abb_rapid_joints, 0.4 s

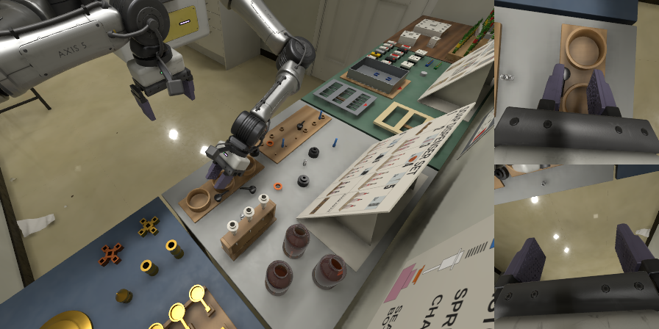R joints 93 48 -86 136 99 -93 88, 346 -168 304, -5 0 -100, 0 -100 0, 94. L joints 58 12 -87 88 78 -43 154, 450 -152 82, -6 -71 -71, -100 8 0, 33. Torso joints 380. Base. Camera 789 -329 608, -47 41 -78, 69 73 -3
T_ROB_R: MoveAbsJ [93.1,48.0,-85.7,135.9,99.2,-93.2,88.4], vmax, fine, tool0;
T_ROB_R: g_MoveTo 94.0;
T_ROB_L: MoveAbsJ [58.5,11.5,-86.8,87.8,77.8,-43.4,153.7], vmax, fine, tool0;
T_ROB_L: g_MoveTo 32.7;
Set_torso [380.5];
Set_base [0.0,0.0,0.0];

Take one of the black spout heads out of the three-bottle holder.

T_ROB_R: MoveAbsJ [93.1,48.1,-85.7,135.9,99.2,-93.2,88.3], vmax, fine, tool0;
T_ROB_L: MoveAbsJ [57.6,7.1,-86.4,80.0,78.9,-42.8,150.1], vmax, fine, tool0;
